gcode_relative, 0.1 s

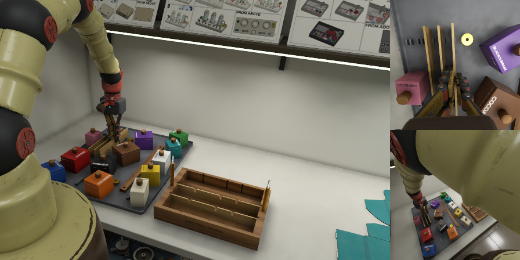R 543 474 914, 0 0 -100, 45 -89 -1, 3. Base. Camera -55 -549 1545, 65 61 -45, 71 -70 6

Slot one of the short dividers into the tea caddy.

G91 G1 X-0.3 Y-0.5 Z2.2 A0.0 B0.0 C0.0 S0.0
